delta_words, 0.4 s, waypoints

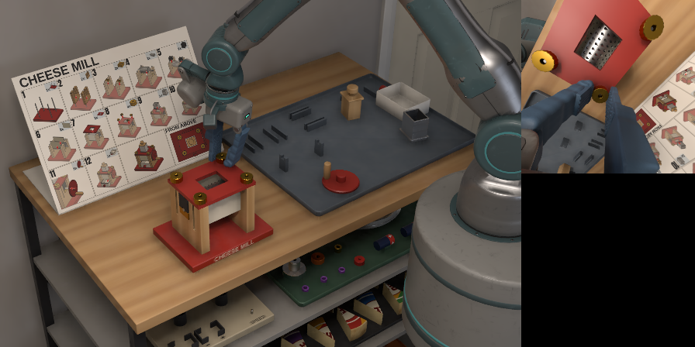R -81 1012 1451, -9 99 6, -84 -11 54, 25. Base. Camera 1165, 0 59 81, 100 -1 0

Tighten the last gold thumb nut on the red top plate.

R right 4 away 4 cw 29 close 24 B500500500
